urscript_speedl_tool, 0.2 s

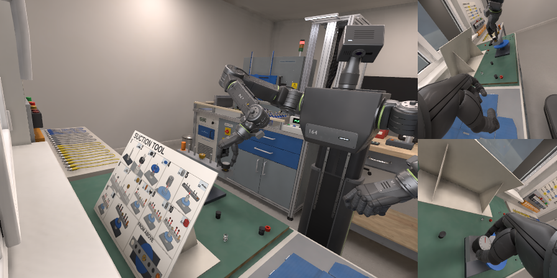R 85 291 732, 0 100 -1, -100 0 -7, 16, tips 12 19 105, 13 58 105, 6 38 53, -9 36 47, -19 35 43. L 405 291 470, 5 96 26, 97 0 -22, 17, tips 14 -19 90, 14 -60 92, 5 -37 62, -8 -34 55, -18 -33 50. Base. Camera 1273, 2 27 96, 100 -8 0

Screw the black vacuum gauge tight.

speedl(in_tool([0.000, 0.000, 0.000, 0.00, 0.00, 0.00]), a=5) # right
rq_move(197) # right
set_thumb([-0.007, -0.039, 0.006]) # right
set_index([-0.003, 0.037, 0.006]) # right
set_middle([0.000, 0.000, 0.000]) # right
set_ring([0.000, -0.005, 0.000]) # right
set_little([0.000, 0.000, 0.000]) # right
speedl(in_tool([0.000, 0.000, 0.000, 0.00, 0.00, 0.00]), a=5) # left
rq_move(200) # left
set_thumb([0.000, 0.000, 0.000]) # left
set_index([0.000, 0.000, 0.000]) # left
set_middle([0.000, 0.000, 0.000]) # left
set_ring([0.000, 0.000, 0.000]) # left
set_little([0.000, 0.000, 0.000]) # left
set_base([0.000, 0.000, 0.00])
